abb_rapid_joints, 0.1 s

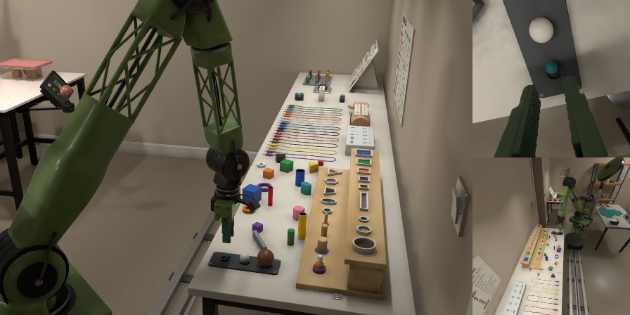R joints 3 33 139 1 9 48, 584 -23 74, 0 0 -100, -79 -62 0, 25. Torso joints 587. Base. Camera -154 -983 826, 58 72 -38, 78 -63 0
MoveAbsJ [2.6,32.6,138.9,1.2,8.5,48.2], vmax, fine, tool0;
g_MoveTo 25.0;
Set_torso [587.3];
Set_base [0.0,0.0,0.0];

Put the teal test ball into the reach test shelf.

MoveAbsJ [2.6,31.9,138.8,1.3,9.5,48.1], vmax, fine, tool0;
Set_torso [562.3];
